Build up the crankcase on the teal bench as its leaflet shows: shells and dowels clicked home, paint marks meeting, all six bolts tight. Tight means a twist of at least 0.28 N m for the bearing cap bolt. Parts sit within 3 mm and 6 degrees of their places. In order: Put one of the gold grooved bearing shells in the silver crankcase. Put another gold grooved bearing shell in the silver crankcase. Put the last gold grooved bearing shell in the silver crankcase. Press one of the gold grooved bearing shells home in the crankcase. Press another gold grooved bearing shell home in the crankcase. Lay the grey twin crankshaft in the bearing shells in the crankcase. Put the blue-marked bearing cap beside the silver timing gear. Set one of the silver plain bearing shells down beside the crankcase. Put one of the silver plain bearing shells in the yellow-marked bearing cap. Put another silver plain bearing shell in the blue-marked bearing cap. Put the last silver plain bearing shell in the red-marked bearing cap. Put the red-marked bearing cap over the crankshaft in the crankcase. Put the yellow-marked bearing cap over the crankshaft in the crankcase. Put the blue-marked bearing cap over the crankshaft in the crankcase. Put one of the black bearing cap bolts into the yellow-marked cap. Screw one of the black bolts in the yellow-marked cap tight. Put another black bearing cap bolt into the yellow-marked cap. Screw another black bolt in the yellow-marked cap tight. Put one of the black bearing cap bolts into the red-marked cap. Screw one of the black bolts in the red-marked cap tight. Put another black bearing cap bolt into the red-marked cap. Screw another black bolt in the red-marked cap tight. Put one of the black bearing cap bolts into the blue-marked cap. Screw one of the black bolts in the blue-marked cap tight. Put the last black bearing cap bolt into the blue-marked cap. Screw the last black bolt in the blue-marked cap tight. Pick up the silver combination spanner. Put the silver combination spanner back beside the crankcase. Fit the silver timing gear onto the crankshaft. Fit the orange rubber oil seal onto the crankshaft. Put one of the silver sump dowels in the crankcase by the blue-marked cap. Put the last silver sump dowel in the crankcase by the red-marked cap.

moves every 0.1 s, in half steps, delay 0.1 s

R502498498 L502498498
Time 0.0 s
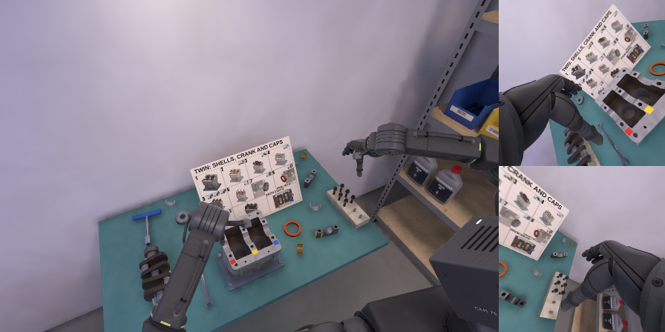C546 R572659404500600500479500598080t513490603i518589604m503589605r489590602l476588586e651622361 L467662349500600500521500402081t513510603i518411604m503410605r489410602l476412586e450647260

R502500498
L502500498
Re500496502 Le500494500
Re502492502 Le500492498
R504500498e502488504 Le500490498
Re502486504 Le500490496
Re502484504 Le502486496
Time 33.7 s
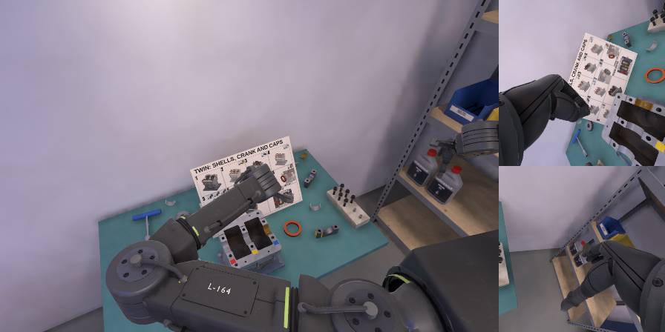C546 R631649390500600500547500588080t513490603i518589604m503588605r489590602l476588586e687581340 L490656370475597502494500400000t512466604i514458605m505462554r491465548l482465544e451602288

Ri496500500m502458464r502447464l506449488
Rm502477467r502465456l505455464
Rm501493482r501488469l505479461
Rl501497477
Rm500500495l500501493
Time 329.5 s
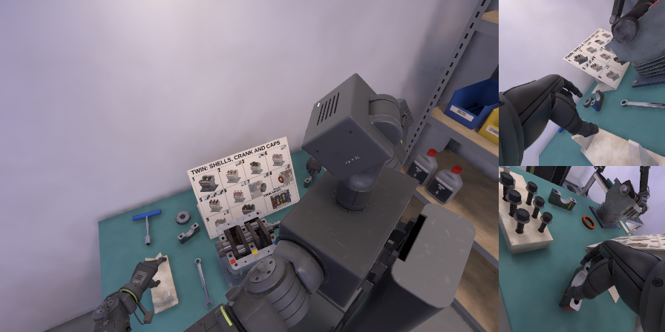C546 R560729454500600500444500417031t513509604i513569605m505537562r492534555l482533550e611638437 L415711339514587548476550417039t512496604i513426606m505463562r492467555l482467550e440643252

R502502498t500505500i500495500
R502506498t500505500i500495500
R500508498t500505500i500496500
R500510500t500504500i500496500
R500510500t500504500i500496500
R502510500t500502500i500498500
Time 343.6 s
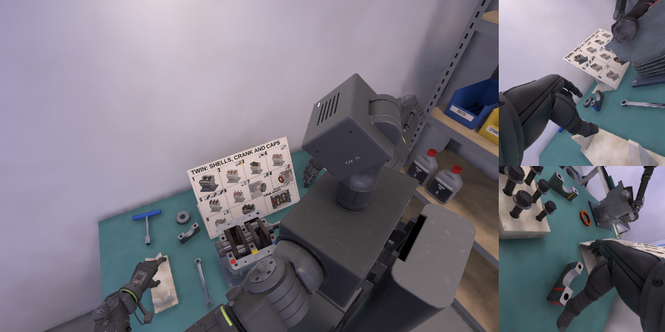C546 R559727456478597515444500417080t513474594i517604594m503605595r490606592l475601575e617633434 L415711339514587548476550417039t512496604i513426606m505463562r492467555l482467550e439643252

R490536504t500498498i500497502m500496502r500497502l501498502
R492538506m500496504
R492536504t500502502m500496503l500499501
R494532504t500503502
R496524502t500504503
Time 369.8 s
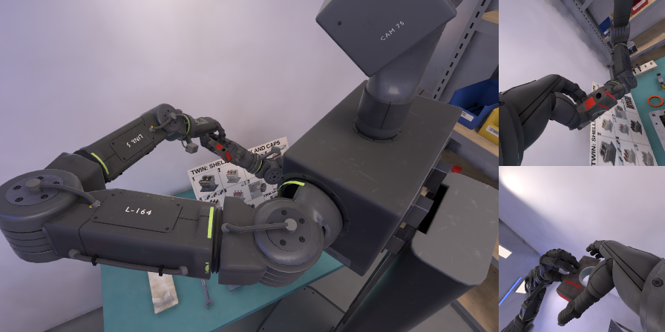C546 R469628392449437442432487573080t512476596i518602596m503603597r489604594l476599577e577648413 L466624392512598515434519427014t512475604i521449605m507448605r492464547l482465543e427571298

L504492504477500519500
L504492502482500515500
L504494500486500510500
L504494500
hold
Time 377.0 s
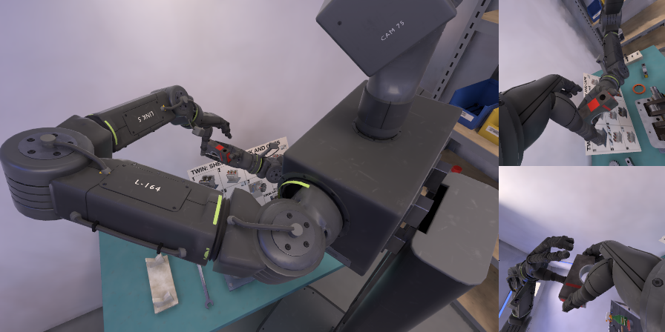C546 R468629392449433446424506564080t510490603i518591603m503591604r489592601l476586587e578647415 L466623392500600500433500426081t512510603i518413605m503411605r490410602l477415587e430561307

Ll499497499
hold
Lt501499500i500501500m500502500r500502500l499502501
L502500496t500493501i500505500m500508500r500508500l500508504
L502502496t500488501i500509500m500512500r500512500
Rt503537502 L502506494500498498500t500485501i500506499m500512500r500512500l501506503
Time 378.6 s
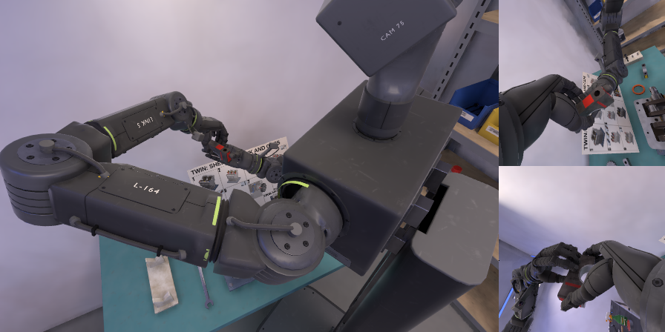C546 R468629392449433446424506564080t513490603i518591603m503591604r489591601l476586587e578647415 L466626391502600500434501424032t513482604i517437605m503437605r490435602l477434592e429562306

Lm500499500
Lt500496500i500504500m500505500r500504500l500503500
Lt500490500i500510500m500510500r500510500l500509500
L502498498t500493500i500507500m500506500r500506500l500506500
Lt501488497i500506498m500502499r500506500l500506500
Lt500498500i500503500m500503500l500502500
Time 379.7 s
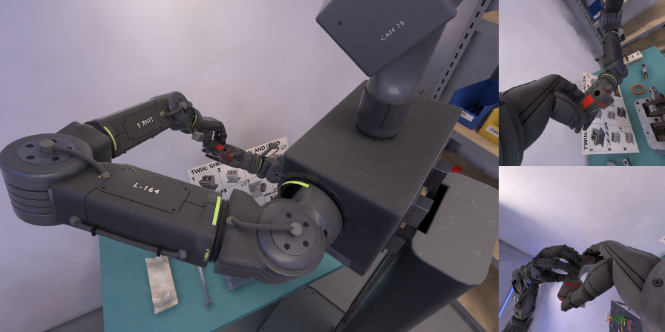C546 R468629392449433446424506564080t513490603i518591603m503591604r489591602l476586587e578647415 L466626391502600500434501425015t513474604i518446605m503446605r489446603l476446592e429562306

Lt503474488i499516494
Lt502476490i500515495m500506498
Lt502478491i500512496m500505498r501503499
Rt499535502m502487501 Lt501481493i500511497m500504498l500501500
Lt501485495i499509498m500503499r500502499
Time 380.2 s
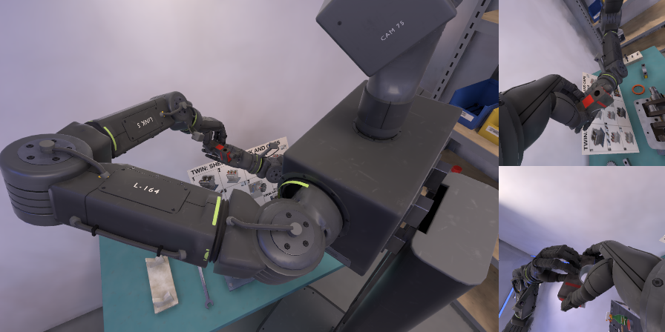C546 R468629392449433446424506564080t513490603i517591603m503591604r489591602l476586587e578647415 L466626391502600500434501425014t513474604i518446605m503446605r489447602l477447592e429562306

Lt501487496i499508498
Lt501488496i499507498m500502499
Lt501489497r500501500
Lt501488496
Lt501486495
Lt502476490i500513495m500505498r501504499
Lt504468484i500518493m500508497r501505498l500502500
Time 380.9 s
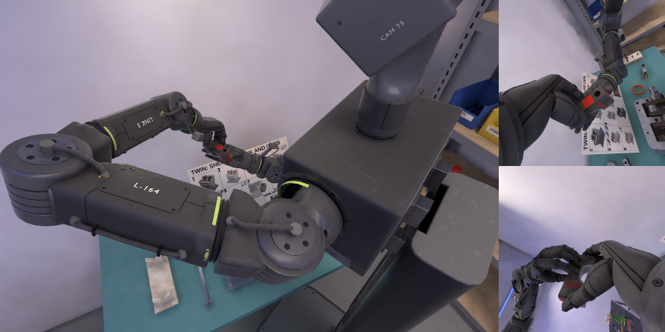C546 R468629392449433446424506564080t511490603i518591603m503591604r489591602l476586587e578647415 L466626391502600500434501425016t513474604i517446605m503446605r489446602l477447592e429562306

Lt504468484
Rt501534503i498478504m501486502r501492502 Lt504467483i499519492m501509497l500503499
hold
Lr500504499
Lt504468484
hold
Lt503469485i500518493m500508497l501502500
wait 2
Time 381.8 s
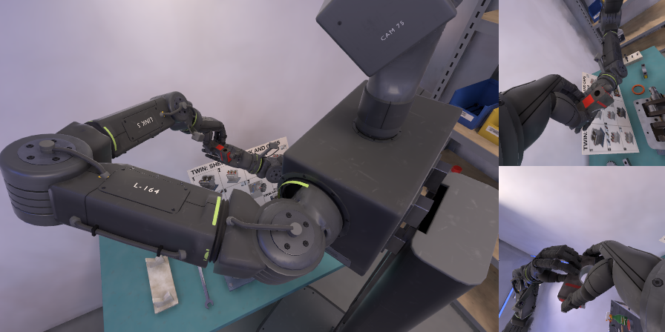C546 R468629392449433446424506564080t512489603i517590603m503590605r489591602l476586587e578647415 L466626391502600500434501425014t513473604i517447605m504447605r489447602l476448592e429562306

Lt503470486
hold
Rt500525504i500485503m501491501r501496501
Rt500507502i500496501m500498500r500499500 Lt502471486i497517493m500507497
Rt500499500i500501500m500501500r500501500
Rt500499500i500501499m500501499r500501499l500501499
Rt500499500i500501499m500502499r500502499l500502499
Rt500499500i500502499m500502499r500503498l500503498
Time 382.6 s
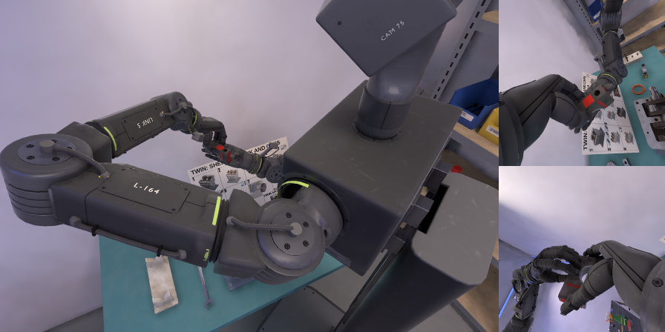C546 R468629392449433446424506564080t512485602i517592603m503592605r489592601l477586587e578647415 L466626391502600500434501425014t514474604i518447605m503447605r489447602l477448592e429562306

Rt500496498i500507496m500506496r500506496l499509494
Rt501489493i500512492m501511493r501507495l500512491
Rt500488492i501513491m501510493r501509494
Rt500493495i501508495r500507495l500506495
Rt500498498i501501499r500504497l499504496
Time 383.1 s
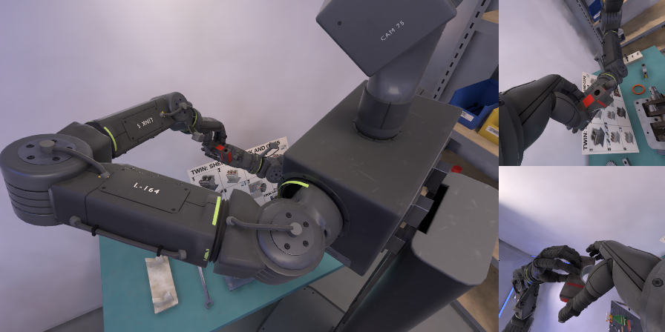C546 R468629392449433446424506564080t512479598i517601597m503600599r489599596l476595580e578647415 L466626391502600500434501424014t514473604i518447605m503447605r489448602l477449592e429562306

Ri500497502
hold
Ri500499501
hold
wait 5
Lt501471486i499518493l499501500
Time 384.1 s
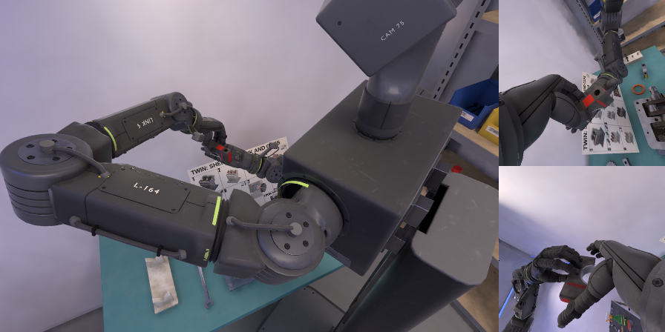C546 R468629392449433446424506564080t512475595i518604595m504604596r489604593l476600576e578647415 L466626391502600500434501424014t514473604i518447605m503447605r489448602l477449592e429562306

L502494496
R506504502 L498488490
R510510508 L491482480
R518520515 L477486459t500471486l501502500
R525526519 L466500441500502500500
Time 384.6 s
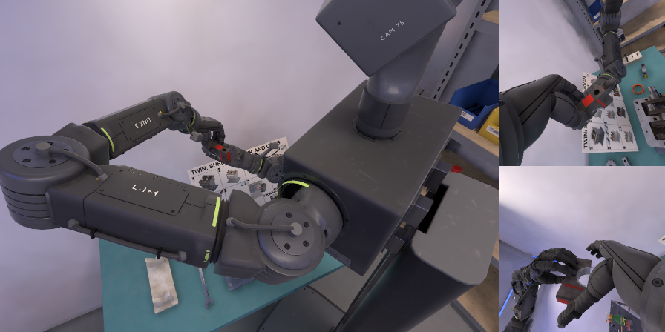C546 R468629392449433446424506564080t512475595i518604595m504604596r489604593l476600576e578646415 L465625390502600500434501424014t514473604i516446605m503447605r489448602l476449592e429562305

R529530523 L466524435500508500500
R529530525 L476550439500514502500
R535522527 L490570448498520502500l501500500
R539512525 L501580456498522502500
R545500525 L507584460498524502500
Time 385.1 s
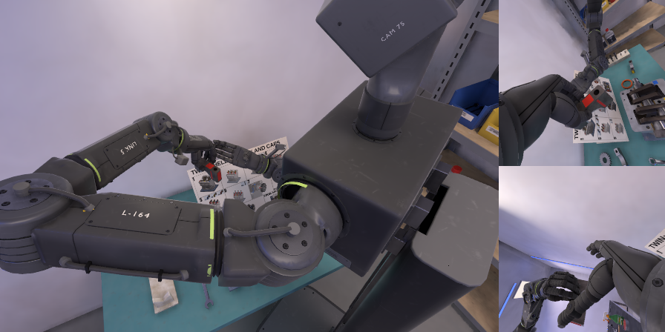C546 R473635397449433446424506564080t512475595i518604595m504604596r489604593l476600576e582644418 L459631378501600500430501429014t513473604i516446605m503447605r489448602l476449592e427568294

R547490523 L511582458500526502500
R549482521 L513580454500526502500
R547480519 L515580450500526502500
R547480517 L518578447500526502500
R545482517 L522576445500526500500
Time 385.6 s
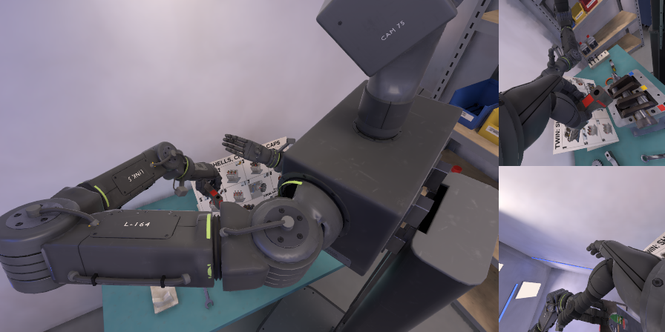C546 R483633403449433446424506564080t512475595i518604595m504604596r489604593l476600576e590639421 L461651369500600500417500444014t513473604i516446605m503447605r489448602l477449592e426578291

R547482519 L524574443502526500500
R547482519 L526572443502526498500t500472487l499501499
R547480519 L526572445502526498500e502540492
R545480517 L527572451502522498500
R540482515 L519570465502516498500
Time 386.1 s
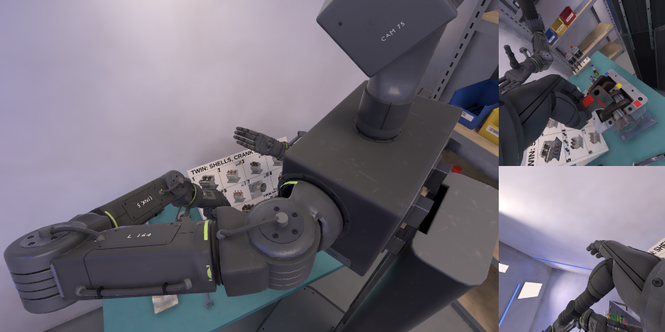C546 R492630407449433446424506565080t512475595i518604595m504604596r489604593l476600576e598633424 L466667358501600501408501460014t513473604i516446605m503447605r489448602l476449592e426587288

R536484513 L511566480
R528488511 L506552490
R522492509 L504538494
R514494504 L502522498
hold
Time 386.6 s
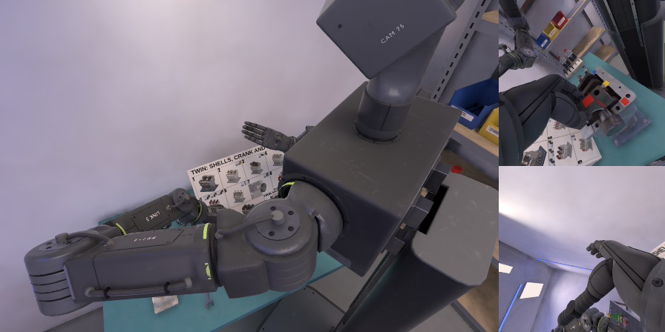C546 R498627410449433446424506564080t512475595i518604595m504604596r489604593l476600576e604627426 L468679354502600501406502465014t513473604i516446605m503447605r489448602l476449592e426594290

hold
hold
Lt499472487i501519492l501501500
hold
hold
hold
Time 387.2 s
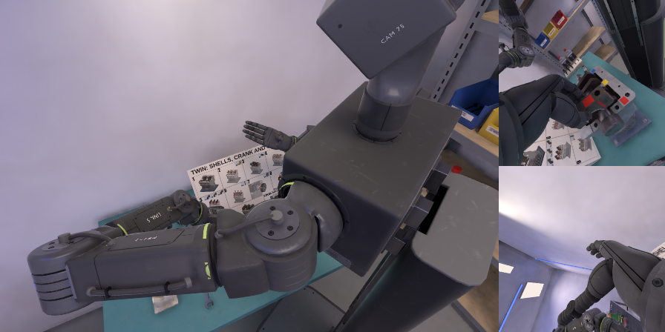C546 R499627410449433446424506564080t512475595i518604595m504604596r489604593l476600576e605627427 L468680354502600502406502465014t512474604i520447605m503447605r489447602l476448592e426595290

L500496498i497517493r501503499
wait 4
Lt502471487r500502499l501502500
hold
hold
hold
Li497518493l501503499
L502500498500498500500
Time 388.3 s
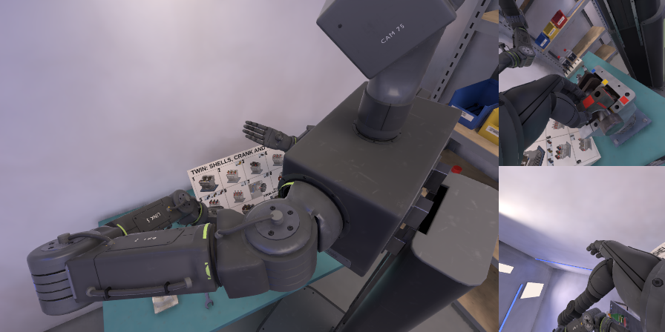C546 R499627410449433446424506564080t512475595i518604595m504604596r489604593l476600576e605627427 L467680354502600502406502465014t512474604i520447605m503447605r490447602l477448592e426595290

L502504498500496500500
L502508496500494502500
L502510496500492502500
L504510496500492502500
L504510496500492502500
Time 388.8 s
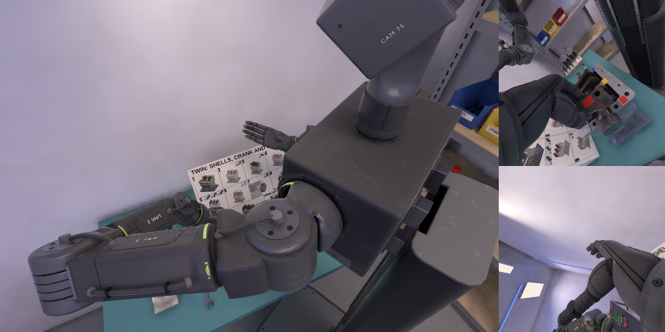C546 R499627410449433446424506564080t512475595i518604595m504604596r489604593l476600576e605627427 L467681354501600501407502463014t512474604i518447605m503447605r490447602l476449592e427595290

L504512498500494502500t503472487r500501500l501501500
L504512498
L504512498
L502510498
L502510498
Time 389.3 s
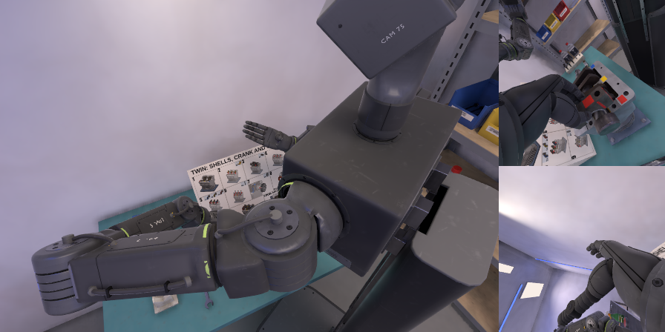C546 R499627410449433446424506564080t512475595i518604595m504604596r489604593l476600576e605627427 L468685354500600501409501459014t512474604i518447605m503447605r490447602l477448592e427596290

L502510498
L502510498
L502508498
hold
hold
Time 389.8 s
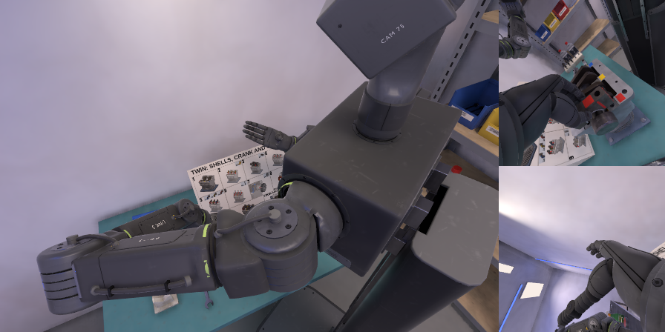C546 R499627410449433446424506564080t512475595i518604595m504604596r489604593l476600576e605627427 L468687354500600501409501459014t512474604i518447605m503447605r490447602l477448592e427598291

hold
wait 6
L500498498
L500502498500502498500t504472487
L500504500
L502504500498502496500
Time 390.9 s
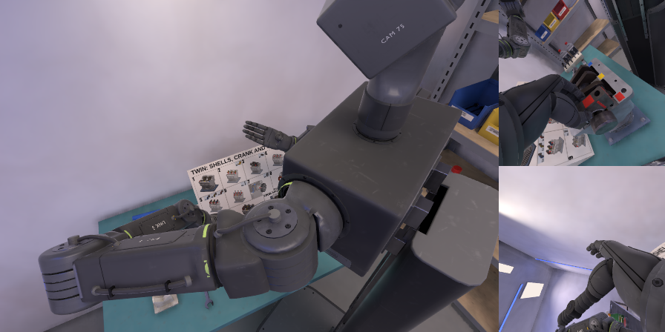C546 R499627410449433446424506564080t512475595i518604595m504604596r489604593l476600576e605627427 L468688354501600501409501459014t513474604i518447605m503447605r490447602l477448592e427599291

L502504500498502498500
L502504498500502498500
L502504498500502498500
L502504498
L502504498
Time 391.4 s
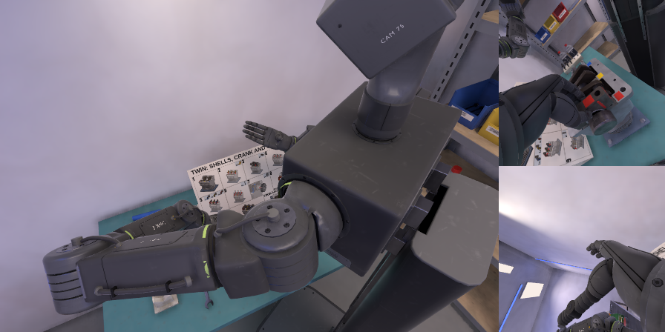C546 R499627410449433446424506564080t512475595i518604595m504604596r489604593l476600576e605627427 L468690354503600501408503461014t513474604i518447605m503447605r490447602l477448592e427600292

L502504498
L502504498i499519492l499502500
L502504500
L502496498
hold
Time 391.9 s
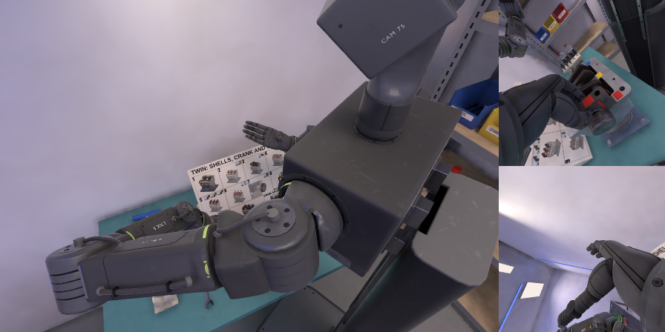C546 R499627410449433446424506564080t512475595i518604595m504604596r489604593l476600576e605627427 L468691354503600500408503461014t513474604i517447605m503447604r490447602l476449592e428601292

hold
hold
hold
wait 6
L502498500500502500500l501501499
hold
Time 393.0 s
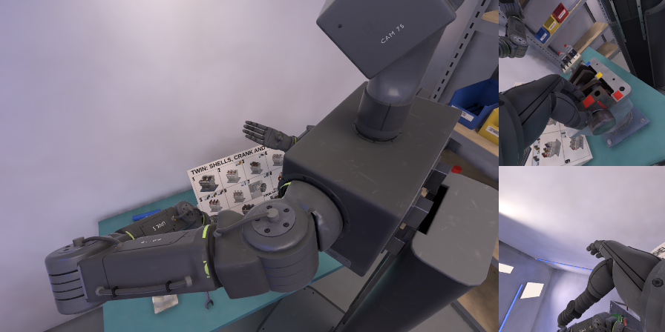C546 R499627410449433446424506564080t512475595i518604595m504604596r489604593l476600576e605627427 L468690354503600500408503461014t513474604i517447605m503447604r490447602l476449592e428601292

L502498500500502500500
L502498500500502500500
hold
hold
hold
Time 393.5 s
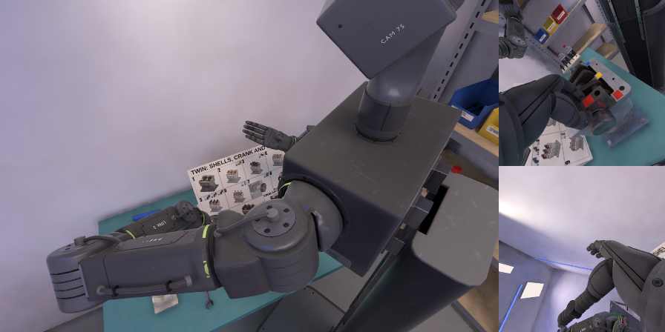C546 R499627410449433446424506564080t512475595i518604595m504604596r489604593l476600576e605627427 L468691354503600500407503462014t513474604i517447605m503447604r490447602l477449592e428602292

Lt501479492i499516494m501504499r499500500
Lt501484494i499513495m501503499r499499501
Lt500487496i500510496m501502499l501500500
Lt500490497i501508497m500502499l500499500
Lt500492498i501507498m500501500
Lt500493498i500506498
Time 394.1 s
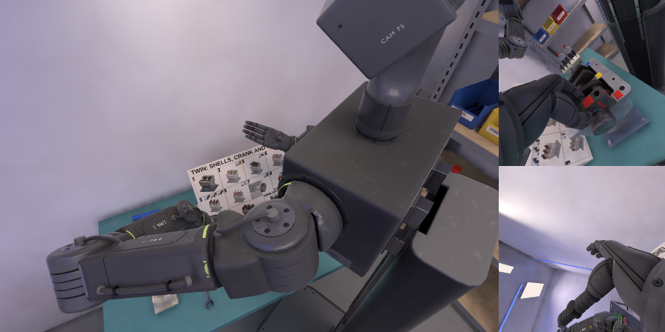C546 R499627410449433446424506564080t512475595i518604595m504604596r489604593l476600576e605627427 L468691354503600500407503463015t512475604i517447605m504447605r489447602l477448592e428602292

Li500505499m500501500r501500500
Lt500494499
Li500504499
Lt501495499
Lr499500500
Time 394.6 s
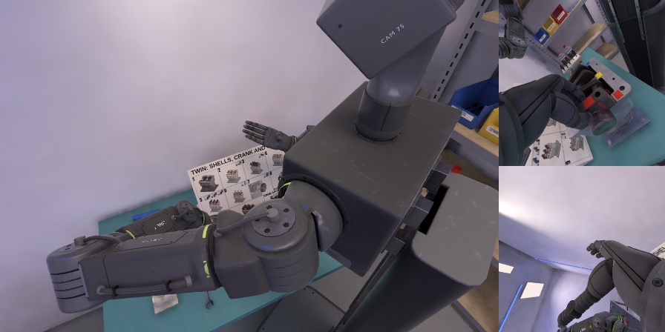C546 R499627410449433446424506564080t512475595i518604595m504604596r489604593l476600576e605627427 L468691354503600500407503462017t512476605i518447605m504446605r490447602l477448592e428602292

hold
hold
hold
Li499503499m500499500r500501500
Lt501495499
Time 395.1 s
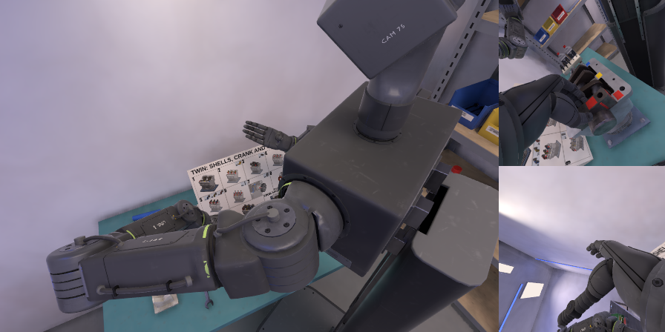C546 R499627410449433446424506564080t512475595i518604595m504604596r489604593l476600576e605627427 L468690354503600500407503462017t513476605i518446605m504446605r489447602l477448592e428601292

hold
L500500498t500497500i500502500m500501500
Lt500499500i501500500r500500499
Lt500501500m500499500r500499500l500499500
Lt500502500i500499500m500498500r500498500l500498500
L502500498t500503500i500498500m500497500r500497500l500497500
Lt500503500i500497500m500497500r500496500l500497500
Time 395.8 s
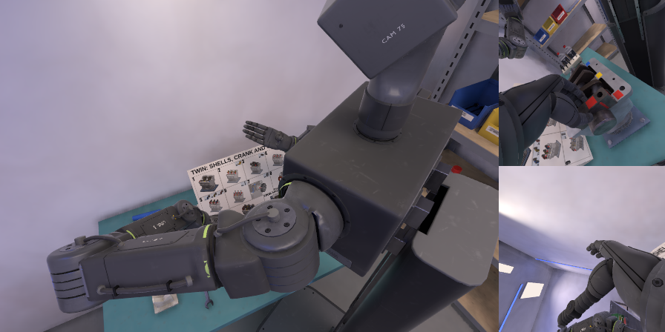C546 R499627410449433446424506564080t512475595i518604595m504604596r489604593l476600576e605627427 L468690354503600500407503463020t512477605i518445606m504445605r489446602l477447592e428602292

Lt500503500i500497500m500497500r500496500l500497500
Lr500497500
Lm500499500r500498500
hold
Lr500501500
Lr500501500
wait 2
L500494498
L500490498
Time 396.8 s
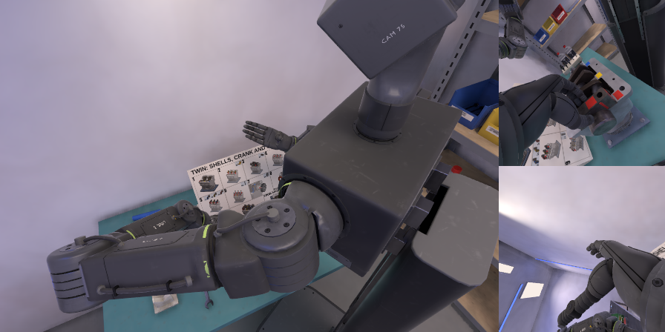C546 R499627410449433446424506564080t512475595i518604595m504604596r489604593l476600576e605627427 L468691354503600500407503462027t512481605i518441606m504441605r489442602l477443592e428602292

L500484498r500498500l500496500
L502482498
L502484498r500499500
L502488498
hold
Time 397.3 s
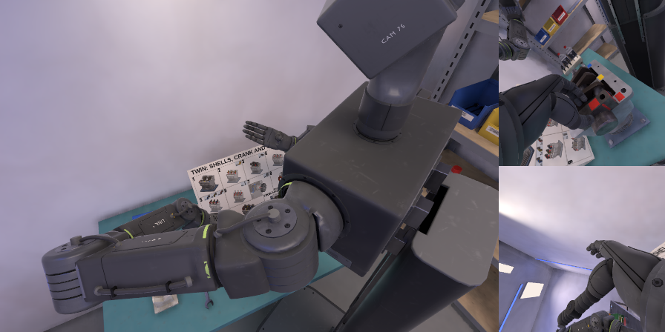C546 R499627410449433446424506564080t512475595i518604595m504604596r489604593l476600576e605627427 L468688354503600500407503462027t512481605i518441606m504441605r489440602l477439592e427600292

Lt500499500
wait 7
Lt500494500i500506500m500505500r500505500l500505500
hold
Lt500494500i500506500m500505500r500505500l500505500
Lt500494500i500507500m500506500r500505500l500505500
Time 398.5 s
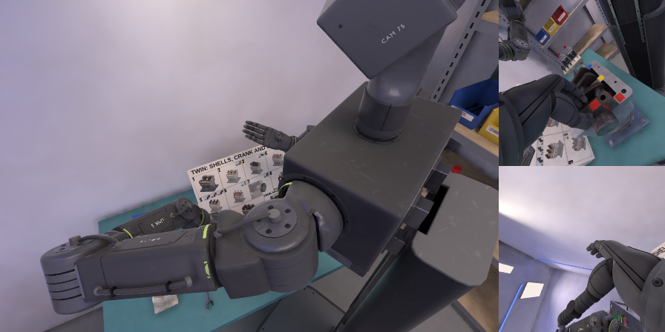C546 R499627410449433446424506564080t512475595i518604595m504604596r489604593l476600576e605627427 L468687354503600500407503462018t512476605i518445606m504445605r489444602l477443592e427599291

Lt500494500i500506500m500505500r500505500l500505500
Lm500506500r500506500l500505500
Lt500495498i500504498m500502499l500504500
Lt500499500i500501500m500502500
hold
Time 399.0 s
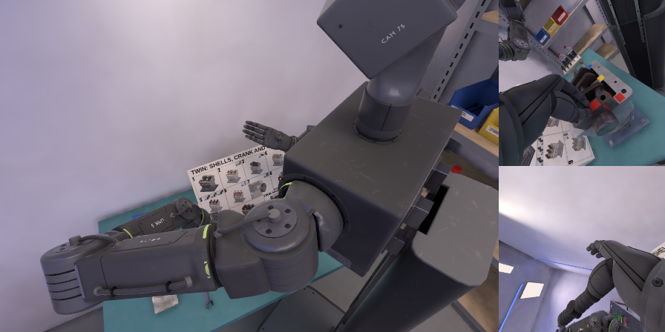C546 R499627410449433446424506564080t512475595i518604595m504604596r489604593l476600576e605627427 L468687354503600500407503462003t513468605i518453605m504452605r489452602l477450592e427599291

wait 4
L502500500
L502502500
L502504500
L502504498
L502504498
L502504498
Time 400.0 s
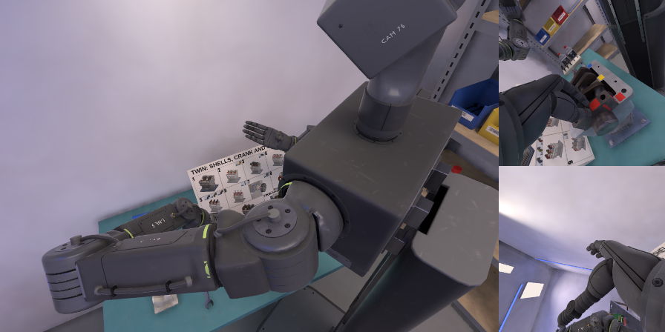C546 R499627410449433446424506564080t512475595i518604595m504604596r489604593l476600576e605627427 L468688354503600500407503462003t512468605i518453606m504453606r489453602l477451592e427600292

L502506498
L502508498t500500499
L502510498
hold
L500500498t501499500i500499500
hold
Lt501498500
Lm499500500
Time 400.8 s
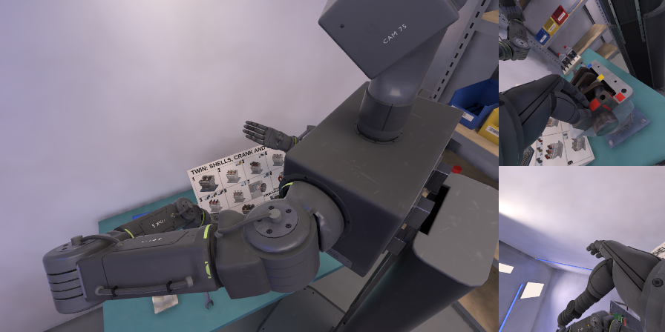C546 R499627410449433446424506564080t512475595i518604595m504604596r489604593l476600576e604627427 L468688354503600500407503462003t512469604i518453606m504453605r489453602l477451592e427600292

hold
hold
Li499500499
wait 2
Li500500501m501500500
hold
Rt500502502i500498502m500498502r500499501l500499501 Lt501502500i501498500m501497500r500497500l500497500
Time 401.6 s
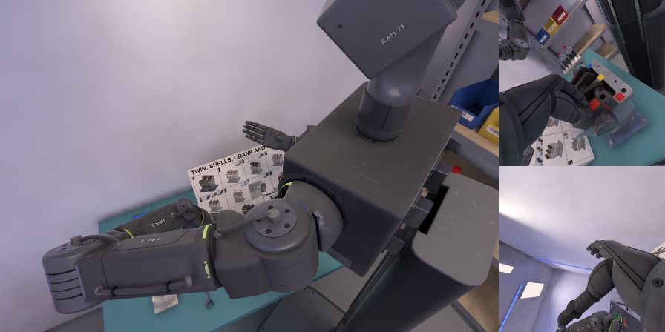C546 R499627410449433446424506564080t512475595i518604595m504604596r489604593l476600576e605627427 L468688354503600500407503462003t513468604i517453605m503453605r489453602l477451592e427600292

R504502494506500502500t500503501i500498501m500499500r500497503 L502494498t501508500i501491500m500491500r500492500l500493500
R508508488516500502500t501511505i500494503m500497501 L502488498t501516500i501484500m500488500r501488500l500490500
R513514482528500503500t500502501i500498501m500499500 L500480498t500518500i500484500m500487500r500485500l500486500
R519518475538500503500t500505502i500496502m500498501 L500474498t499512500m500489500r500489500l500489500
R523522471542500505500t500512505i500492504m500496502 L500468498t499505500l500492500
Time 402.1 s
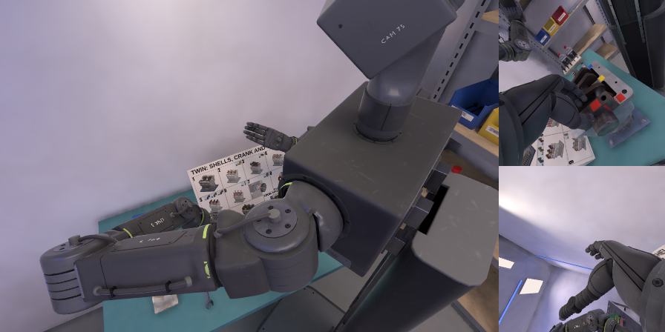C546 R500628408449437441424501565080t513481598i518599598m504602597r489602595l476598578e605626427 L468686354503600500407503462029t514482605i518439606m504441605r490440602l477440592e427599291

R525524469546500507500t500497498i500501500m500500501 L502466498i500499500
R525526469546500507500t500494497 L502464498
R525526469546498509500m500501500 L502464498
R525526469546498509500 L502466500
R525526469546496511500 L500468502
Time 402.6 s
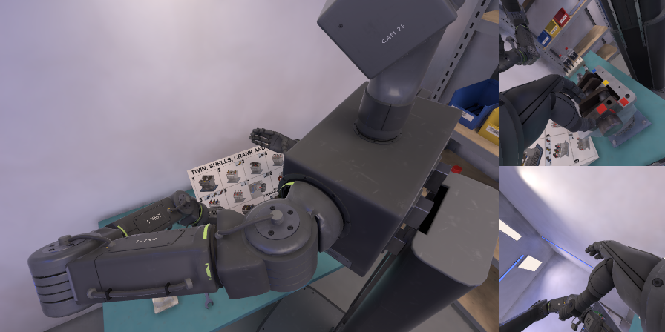C546 R504633403451454426424480562080t513480598i518599598m504601598r489601596l476598578e606625427 L468680354503600500407503462040t513487605i518434605m504435605r489434602l477432592e426595289

R527526469546496513500 L498468508502498500500
R527528469544494513500 L498470514502496498500
R529528469544494515500 L497472518502494498500
R529528469544494515500 L497474520502494498500
R529530471545492517500 L497474520502494498500
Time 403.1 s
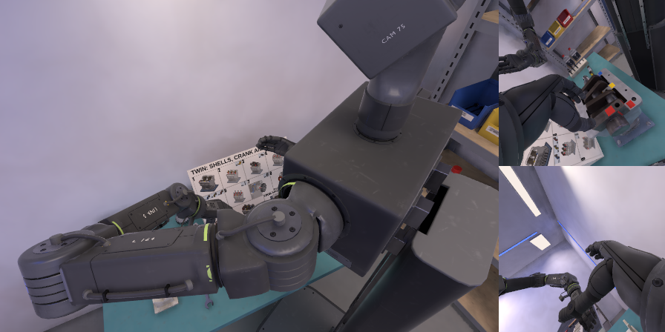C546 R509640396456477413426455550080t512478597i518600598m504601598r489601596l476598578e606623428 L467674356503600501408503461040t513487605i518435605m504434605r489434602l477432592e426592289

R529532471545492517500 L497474520502494496500
R529532469543490519500 L497474520504494496500
R531532469543490519500 L499474520
R531532471541490521500 L499474518504494498500
R533532473541488521500 L497474518504494498500
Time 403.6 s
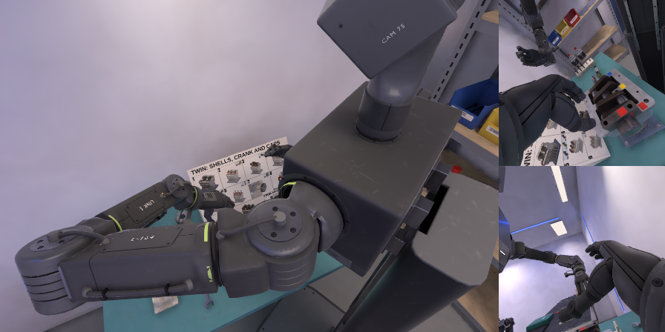C546 R516648390463502407431432526080t512478597i518600598m504601598r489601596l476598578e607623428 L466668361505600503410506457040t513487605i518435605m504434605r489434602l477432592e426591289

R531534473541488523500 L497474518504494496500
R531534473541486523500 L499474520502494496500
R529536473539486525500 L499474520502496496500
R531536475537484525500 L499472520502496496500
R531538477537484525500 L499472518504496498500
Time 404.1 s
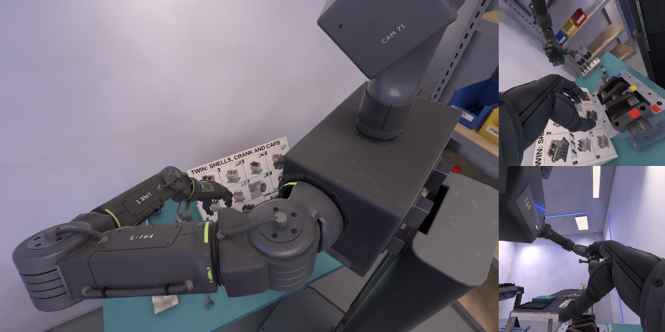C546 R523656384468523408443418499080t512478597i518600598m504601598r489601596l476598578e606623429 L466663365508600505412509454040t513487605i518435605m504434605r489434602l477432592e426589290

R531538479535484525500 L498472516504494498500
R531540479535482527500 L500472516504494496500
R531540479533480527500 L501470518
R531540479533480527500 L501472518502496496500
R531540481533480527500 L499472518502496496500
